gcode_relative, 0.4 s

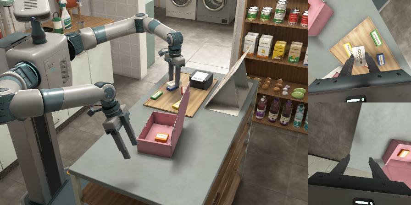R 629 -313 181, 35 0 -94, -2 100 0, 75. L 624 353 133, 0 1 -100, -80 61 0, 44. Base. Camera 1033 -1204 992, -28 81 -52, 95 31 -1

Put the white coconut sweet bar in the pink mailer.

T1 G91 G1 X0.0 Y-0.5 Z-0.1
T2 G91 G1 X13.2 Y-121.0 Z1.1 A-0.1 B0.0 C-27.2 S34.2
